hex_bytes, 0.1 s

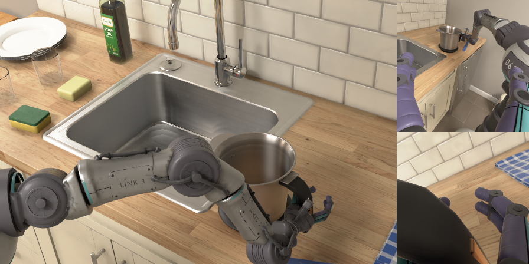R 169 835 883, 64 1 77, 72 32 -61, 23, tips 0 -18 96, 8 16 96, -8 16 97. L -612 611 983, 98 7 -16, -15 -11 -98, 83, tips 0 50 96, 8 -49 97, -8 -49 97. Camera 934, -5 60 80, 100 8 0

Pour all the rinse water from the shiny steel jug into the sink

800800800800800800D118008108008007F28008007F1800800800800800800800000800800800800800800800800800
